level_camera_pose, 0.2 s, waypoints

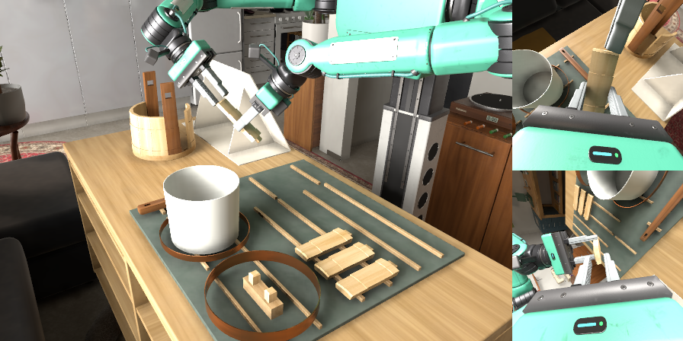R -88 280 929, 64 68 -36, -65 73 22, 24. L -30 331 899, -65 73 22, 32 -1 95, 41. Base. Camera 541, 0 45 89, 100 0 0
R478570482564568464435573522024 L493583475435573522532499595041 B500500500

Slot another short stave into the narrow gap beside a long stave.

R480573480 L493583475435573522532499595031
